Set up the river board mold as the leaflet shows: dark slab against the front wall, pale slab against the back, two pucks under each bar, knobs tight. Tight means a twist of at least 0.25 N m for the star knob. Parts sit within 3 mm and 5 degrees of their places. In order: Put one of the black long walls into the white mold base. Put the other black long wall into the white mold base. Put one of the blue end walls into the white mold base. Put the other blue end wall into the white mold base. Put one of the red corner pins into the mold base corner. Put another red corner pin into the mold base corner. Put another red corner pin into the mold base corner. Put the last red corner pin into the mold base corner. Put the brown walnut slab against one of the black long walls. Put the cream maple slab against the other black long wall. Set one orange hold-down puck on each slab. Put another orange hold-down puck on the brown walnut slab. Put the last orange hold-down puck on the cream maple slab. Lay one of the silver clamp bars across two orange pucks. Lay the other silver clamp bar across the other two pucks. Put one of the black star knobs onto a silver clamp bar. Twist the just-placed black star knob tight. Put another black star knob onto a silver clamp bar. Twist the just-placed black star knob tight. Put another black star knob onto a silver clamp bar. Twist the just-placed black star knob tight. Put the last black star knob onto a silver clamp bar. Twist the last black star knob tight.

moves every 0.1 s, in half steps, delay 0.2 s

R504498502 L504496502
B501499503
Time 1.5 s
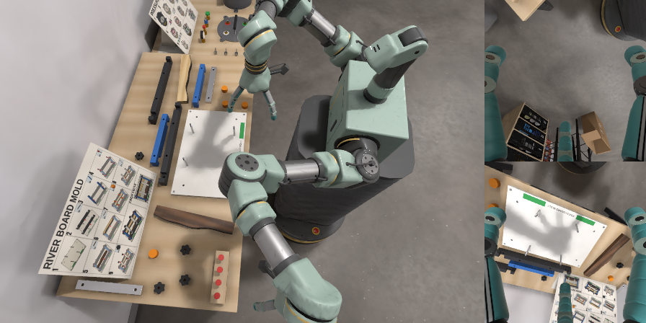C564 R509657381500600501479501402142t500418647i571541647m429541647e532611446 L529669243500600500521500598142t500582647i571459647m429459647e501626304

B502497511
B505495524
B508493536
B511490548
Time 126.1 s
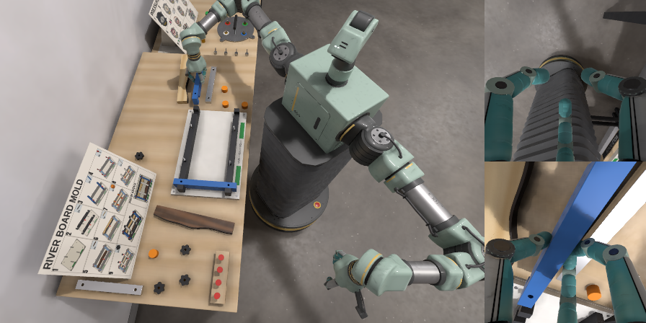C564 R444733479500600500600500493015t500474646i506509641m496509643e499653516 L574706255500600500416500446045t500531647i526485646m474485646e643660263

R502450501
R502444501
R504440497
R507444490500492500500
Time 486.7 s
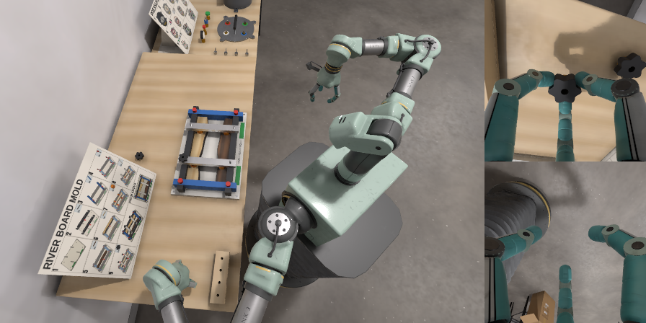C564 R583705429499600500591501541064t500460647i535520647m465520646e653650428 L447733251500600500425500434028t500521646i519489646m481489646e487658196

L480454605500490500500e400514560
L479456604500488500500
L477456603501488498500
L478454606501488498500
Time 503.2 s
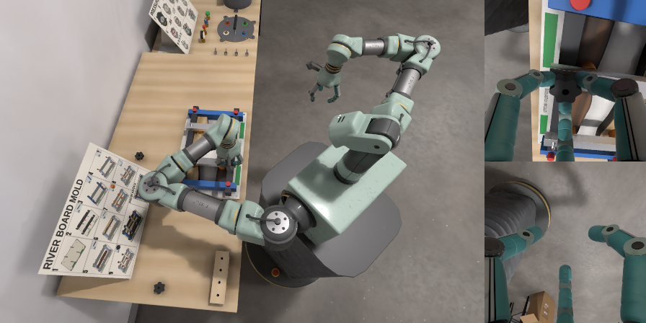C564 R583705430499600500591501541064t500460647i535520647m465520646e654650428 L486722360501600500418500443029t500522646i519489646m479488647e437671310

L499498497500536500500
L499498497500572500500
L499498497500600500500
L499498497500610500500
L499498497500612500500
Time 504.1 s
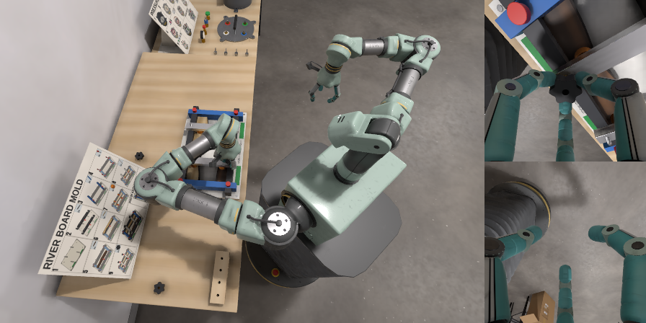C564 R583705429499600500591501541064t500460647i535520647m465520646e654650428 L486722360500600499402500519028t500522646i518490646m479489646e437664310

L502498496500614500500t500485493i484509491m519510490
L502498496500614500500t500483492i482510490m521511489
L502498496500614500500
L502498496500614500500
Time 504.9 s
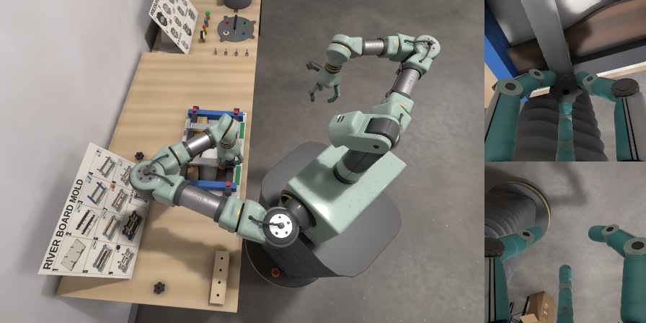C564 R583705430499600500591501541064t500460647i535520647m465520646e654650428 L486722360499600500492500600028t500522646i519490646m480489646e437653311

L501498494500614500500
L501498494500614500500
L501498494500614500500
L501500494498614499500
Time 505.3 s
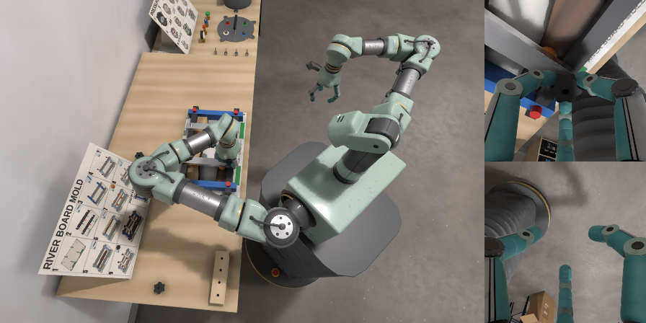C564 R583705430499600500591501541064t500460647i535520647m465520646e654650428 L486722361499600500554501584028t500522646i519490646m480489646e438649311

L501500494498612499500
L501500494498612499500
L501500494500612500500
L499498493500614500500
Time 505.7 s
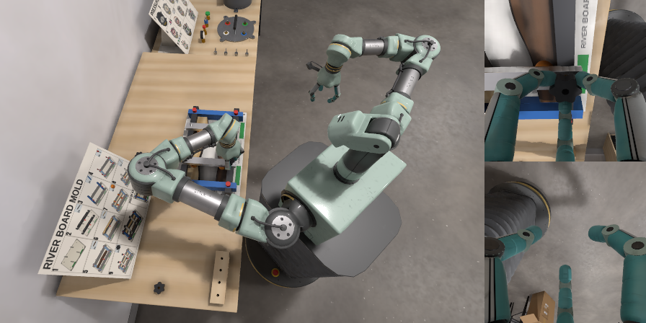C564 R583705430499600500591501541064t500460647i535520647m465520646e654650428 L486722361499600500594500534028t500522646i519490646m481489646e439645312

L499498493500614500500
L499500493500614500500i480510490m519512490
L499500493500614500500
L499500493500614500500
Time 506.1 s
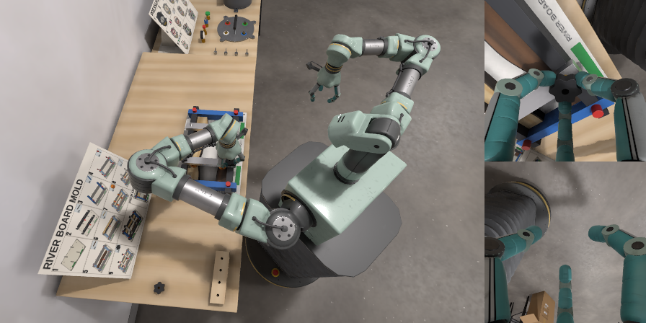C564 R583705430499600500591501541064t500460647i535520647m465520646e654650428 L486722360500600501596500470028t500522646i519490646m481488646e440641312

L499500493500614500500
L498498495499614502500
L498498495499610502500
L498500495499584502500
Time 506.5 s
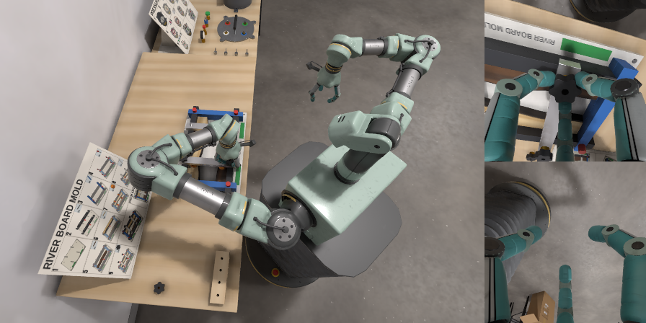C564 R583705430499600500591501541064t500460647i535520647m465520646e654650428 L487722360500600501564501423028t500521646i519489646m480488646e441638312

L498500495500548500500
hold
hold
hold
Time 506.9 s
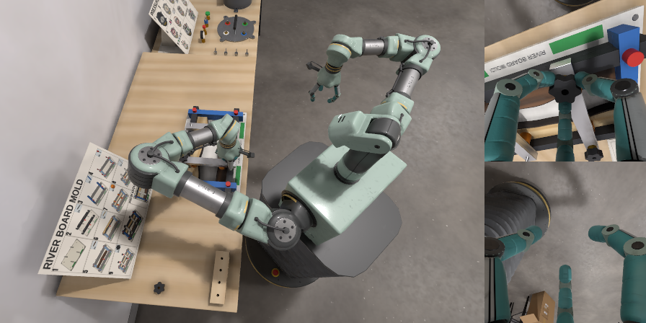C564 R583705430499600500591501541064t500460647i535520647m465520646e654650428 L487722360500600501510501400028t500521646i519489646m480488646e442635313

L499500497t500487494i483510491m517511491
L498500499498492499500t500494498i493504497m507505497
L498500499498454499500t500501500i501500500m499500500
L498498499500412500500t500502500i502499500m499499500
L499498497500376500500t500503500i502498500m497499500
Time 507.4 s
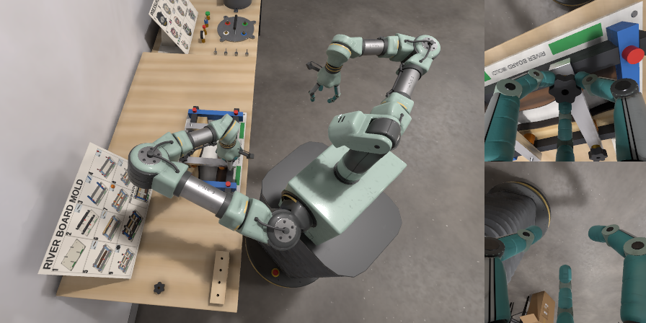C564 R583705430499600500591501541064t500460647i535520647m465520646e654650428 L487722360500600501508501400028t500521646i519489646m480488646e442635313

L501498498500362500500t500503500i502497500m497499500
L502498496500358500500t500508500i507495500m492496500
L499500497499358502500t500509500i507494500m492496500
L499500497500360500500t500506500i505496500m495498500
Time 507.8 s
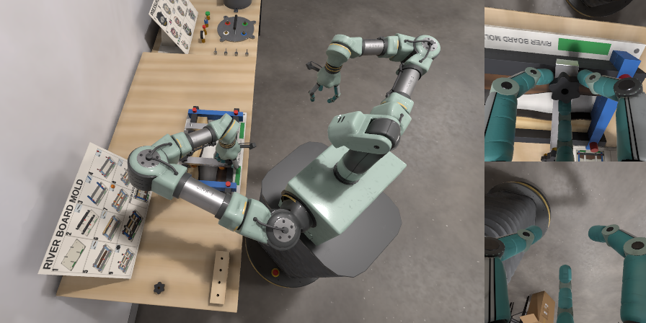C564 R583705429499600500591501541064t500460647i535520647m465520646e654650428 L486722360501600500561500421037t500526647i523488647m477486647e441638312

L499498497500360500500t500501500i502499500m499500500
L499498497502360501500i500501500
L500498496500358500500
L500498496500360500500
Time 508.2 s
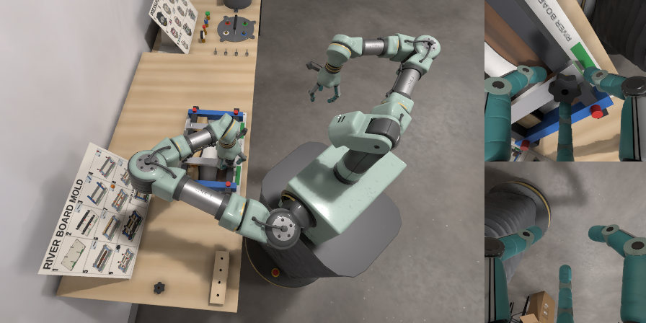C564 R583705430499600500591501541064t500460647i535520647m465520646e654650428 L486722360500600500598500480052t500534647i529483647m470483647e439643312

L499498497500360500500
L499496497500360500500
L499496497500358500500
L501496498500358500500
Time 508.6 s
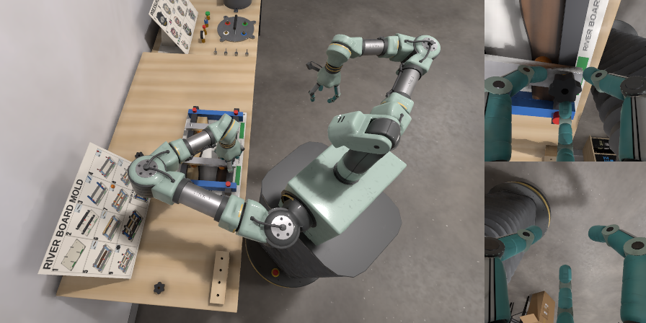C564 R583705429499600500591501541064t500460647i535520647m465520646e654650428 L486722360500600500577500564051t500533647i529484647m471483647e438649311

L502498496499358502500
L501498498499360502500
L501498498499360502500
L499500497500360500500
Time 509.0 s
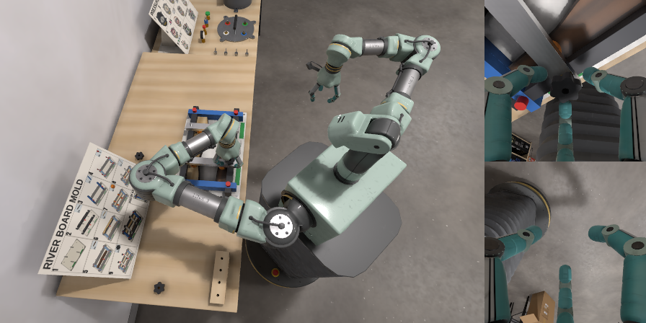C564 R583705429499600500591501541064t500460647i535520647m465520646e654650428 L486722361500600500506500600051t500533647i529484647m471483647e437654311

L499500497502360501500
L499500497502360501500
L502498496500360500500e500534500
L502498496500358500500
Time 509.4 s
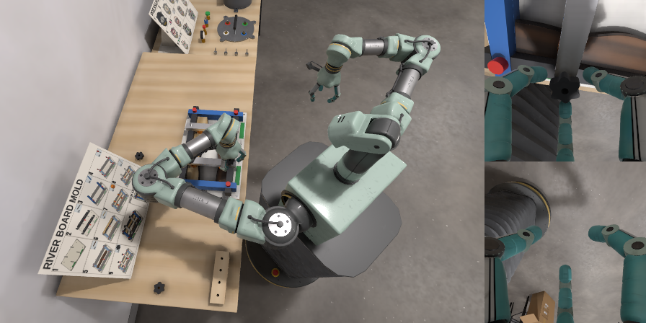C564 R583705430499600500591501541064t500460647i535520647m465520646e654650428 L486722361500600499432501574051t500533647i529484647m471483647e437661310

L501498498500358500500
L499500497500360500500
L499500497500368500500
L499498497500404500500
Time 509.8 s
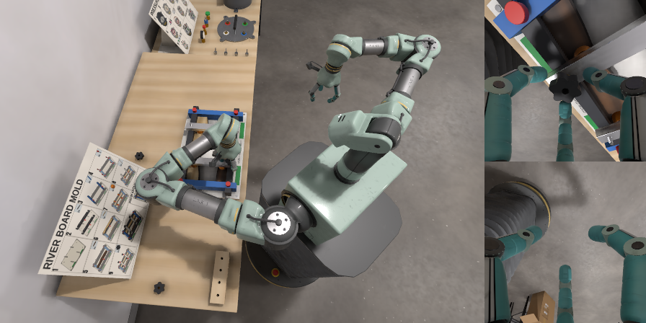C564 R583705429499600500591501541064t500460647i535520647m465520646e654650428 L486722360500600500400500502051t500533647i529484647m471483647e437666311

hold
hold
L500498496500496500500
hold
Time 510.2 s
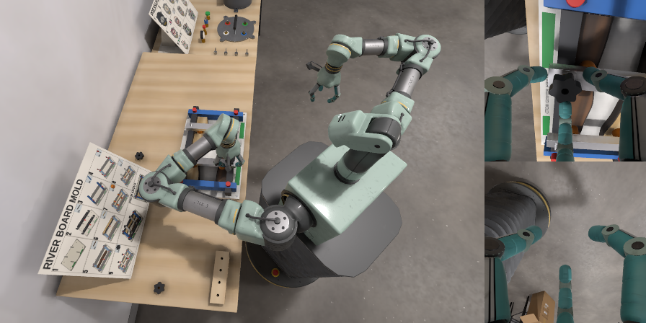C564 R583705429499600500591501541064t500460647i535520647m465520646e654650428 L486722360500600500417500445051t500533647i529484647m471483647e438672311

hold
L501498498
Lt500495500i495502500m505503500
hold
L499498497t500495500i495502500m505503500
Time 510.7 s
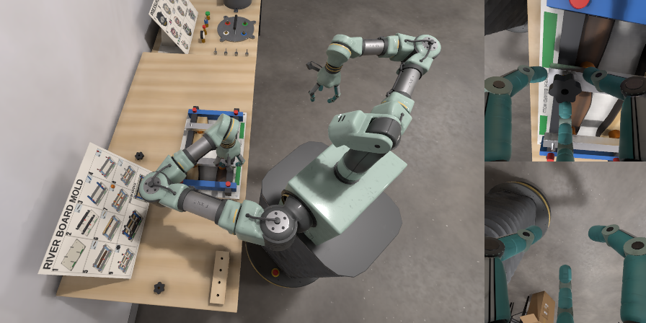C564 R583705429499600500591501541064t500460647i535520647m465520646e654650428 L486722360500600500418500443050t500533647i529484647m471483647e438672311

Lt500495500i496503500m505503500
Lt500495500i496503500m505503500
Lt500495500i496503500m505503500
Lt500495500i495503500m505503500
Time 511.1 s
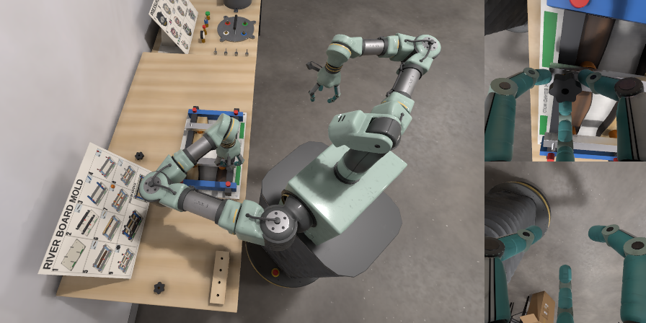C564 R583705430499600500591501541064t500460647i535520647m465520646e654650428 L486722360500600499418500443036t500525647i523487647m478487647e438672311

Lt500499499i498501499m502501499
Lt500493497i491505496m509505496
Lt500487494i484509491m517509491
Lt500483492i479512488m521512488
Li480512489
hold
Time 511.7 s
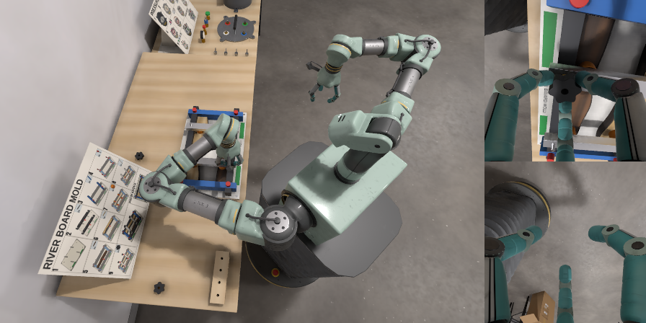C564 R583705430499600500591501541064t500460647i535520647m465520646e654650428 L486723360500600499418500443029t500522646i520488646m481489646e438672311

Lt500485493
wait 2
L501496498500520500500
L501496498500554500500
L501498498500588500500
L499498497500606500500
L500498496500612500500
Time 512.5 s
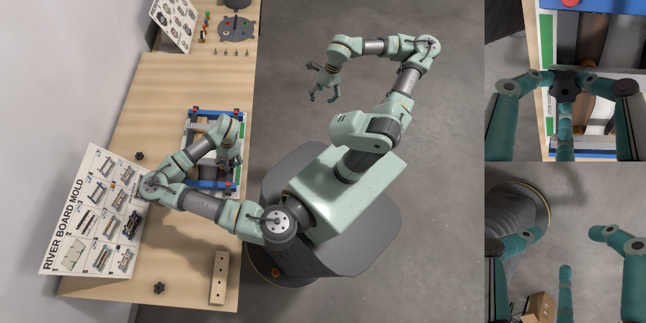C564 R583705429499600500591501541064t500460647i535520647m465520646e654650428 L486723360500600499410500457028t500522646i519489646m481490646e438671311

L500498496500614500500
L499498497501614498500
L499498497501614498500
L499498497501614498500
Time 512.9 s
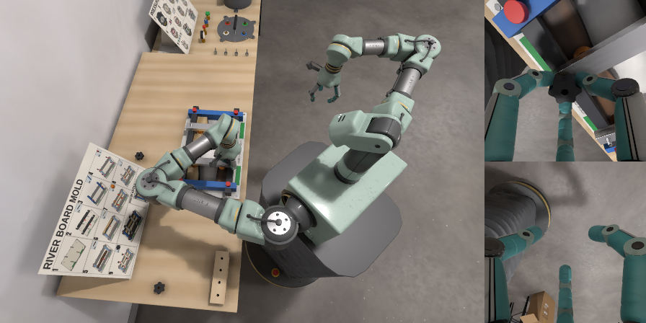C564 R583705430499600500591501541064t500460647i535520647m465520646e654650428 L486723360500600499401500511028t500522646i519489646m481489646e437666311

L499498497500614500500
L499498497500614500500
L499498497500612500500
L499498497502612501500
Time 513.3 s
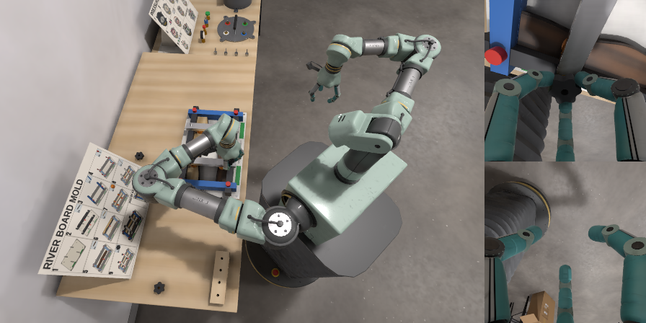C564 R583705429499600500591501541064t500460647i535520647m465520646e654650428 L486723361500600499434501575028t500522646i519488646m481489646e437660311

L499498497502614501500
L499498497500614500500
L499498497500614500500
L499498497500614500500
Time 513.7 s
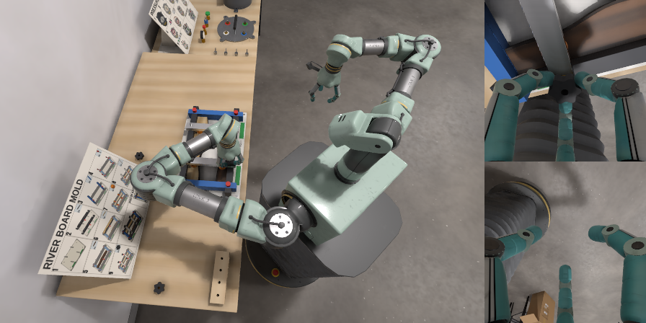C564 R583705429499600500591501541064t500460647i535520647m465520646e654650428 L486723361499600500484500599028t500522646i519488646m481489646e437655311

L499498497500614500500
L499498497500614500500i482513490m521510489
L499498497500614500500
L499498497501614498500
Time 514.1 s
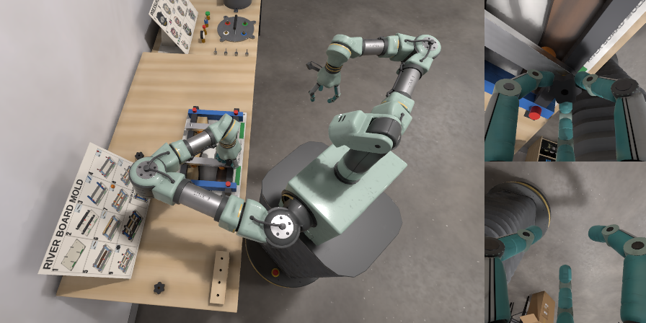C564 R583705429499600500591501541064t500460647i535520647m465520646e654650428 L486723361499600500554501584028t500522646i519488646m481490646e438650311

L499500497501614498500
L499500497500612500500
L499500497500612500500
L499498497500614500500
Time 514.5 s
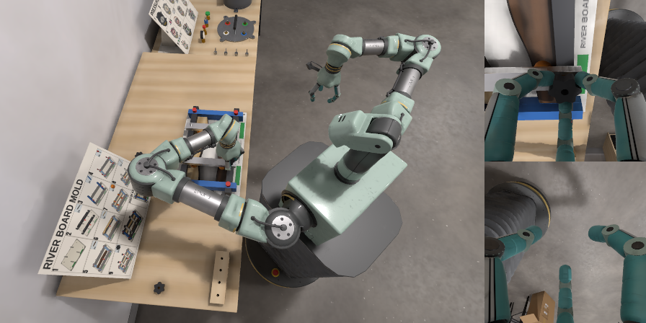C564 R583705429499600500591501541064t500460647i535520647m465520646e654650428 L486723360500600500594500534028t500522646i520489646m481489646e439646312

L498498499500614500500
L498498499500614500500
L501498498500614500500
L501498498500614500500
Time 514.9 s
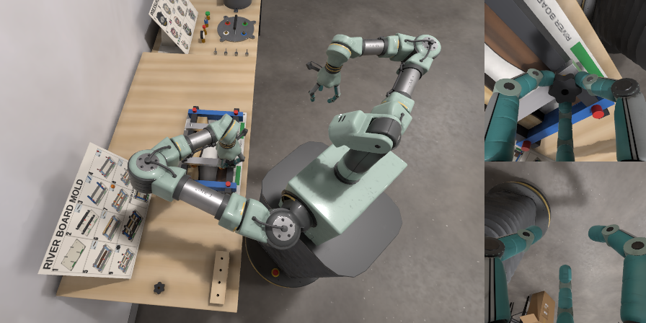C564 R583705429499600500591501541064t500460647i535520647m465520646e654650428 L486723360500600500598500478028t500522646i520489646m481489646e440642312

L501498498500614500500
L501498498500614500500
L501498498500614500500
L501498498500600500500
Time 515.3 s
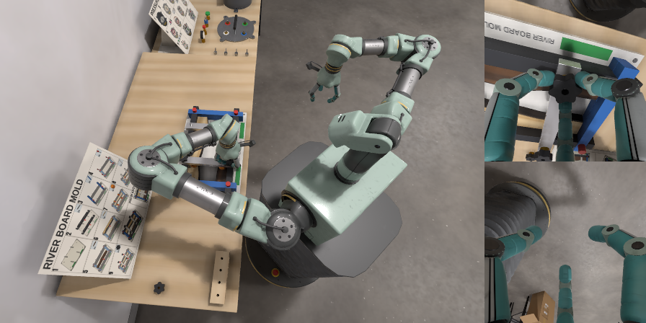C564 R583705429499600500591501541064t500460647i535520647m465520646e654650428 L486723360500600500558500419028t500522646i520489646m481489646e441638313

L501498498500566500500
L501498498501532498500
hold
Li481511490m520511489
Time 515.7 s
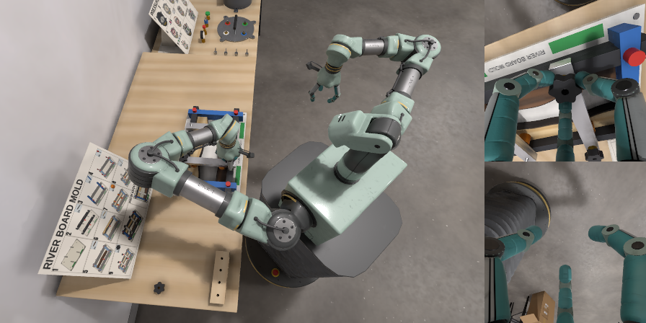C564 R583705429499600500591501541064t500460647i535520647m465520646e654650428 L486723360500600500512500401028t500522646i520489646m481489646e442635314

L501498498500500500500
hold
Lt500487495i484510492m517510491
L501496498t500494498i493504497m507504497
L500494496500496500500t500501500i501500500m500499500
L500494496500464500500t500502500i502499500m499499500
L500494496500420500500t500503500i502499500m498498500
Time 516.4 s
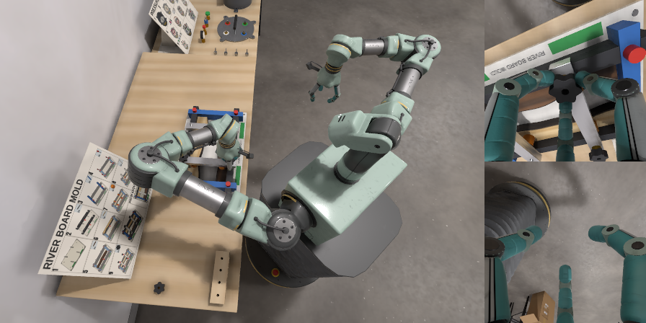C564 R583705429499600500591501541064t500460647i535520647m465520646e654650428 L486723360501600500508500400029t500523646i520489646m480489646e442635314

L500496496500382500500t500503500i503498500m497499500
L500500496500364500500t500507500i506496500m492496500
L500500496500360500500
L500500496500360500500t500505500i504497500
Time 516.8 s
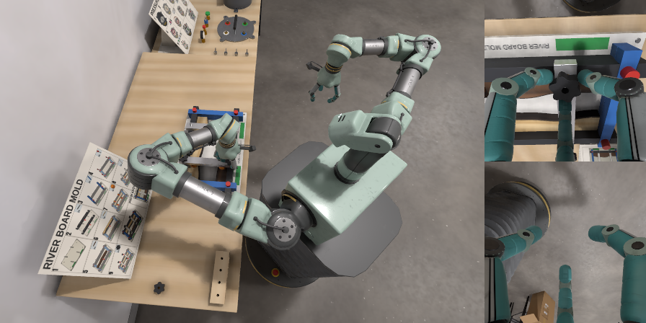C564 R583705430499600500591501541064t500460647i535520647m465520646e654650428 L486722360500600500550500413037t500527646i523487646m477487647e441637313

L500498496500360500500
L499496497502360501500
L499498497500360500500
L501498498500360500500
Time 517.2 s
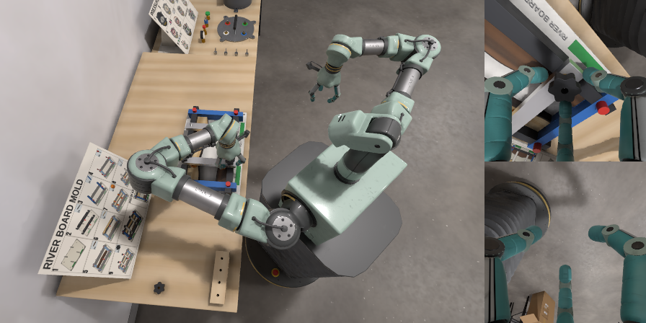C564 R583705430499600500591501541064t500460647i535520647m465520646e654650428 L486722360500600500597500476049t500533647i528484646m471484647e440642312

L501498498500358500500
L499498497500358500500
L499498497500358500500
L500500496500360500500
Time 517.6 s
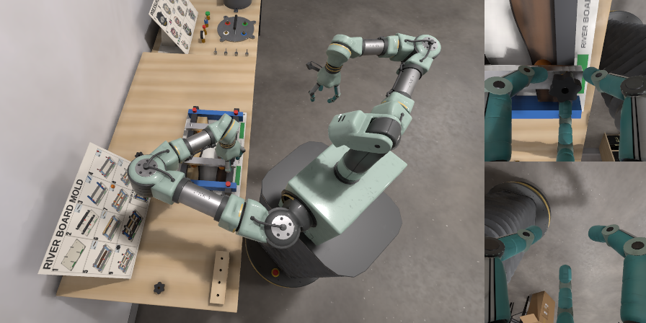C564 R583705429499600500591501541064t500460647i535520647m465520646e654650428 L486722360500600500585500553050t500533647i528484646m471484647e438647311

L501498498499360502500
L501498498499360502500
L501498498500358500500
L502498496500358500500
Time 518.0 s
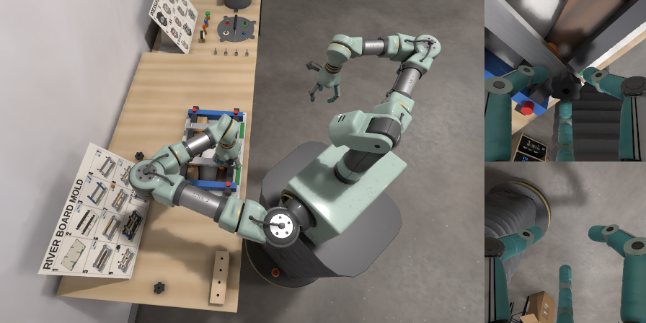C564 R583705429499600500591501541064t500460647i535520647m465520646e654650428 L486722360500600499521501598050t500533647i528484646m471484647e437653310

L500498496500360500500
L500498496500360500500
L499498497500360500500
L499498497500358500500
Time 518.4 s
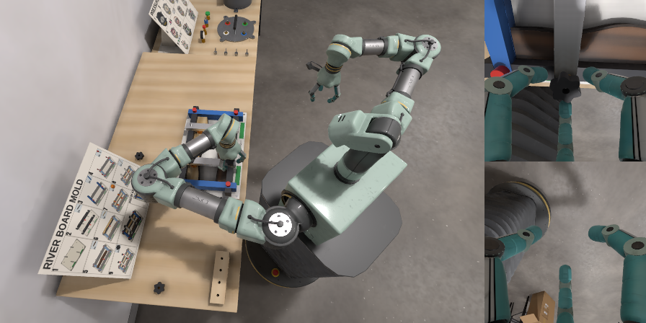C564 R583705429499600500591501541064t500460647i535520647m465520646e654650428 L486722360500600499444501583050t500533647i528484646m471484647e437659310

L499498497500360500500
L499498497499360502500
L501498498499360502500
L501498498500362500500
